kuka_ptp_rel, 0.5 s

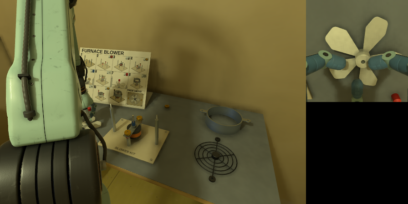R joints -43 37 105 -10 33 -8, 342 335 35, 0 0 -100, 53 85 0, 36, tips 0 -26 133, 22 13 133, -22 13 132. Torso joints 280. Base. Camera -113 -190 526, 78 34 -53, 39 -92 0

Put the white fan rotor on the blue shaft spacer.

PTP_REL {A1 -0.46, A2 1.60, A3 -1.42, A4 0.61, A5 0.18, A6 -0.54}
GRIP(35.7)
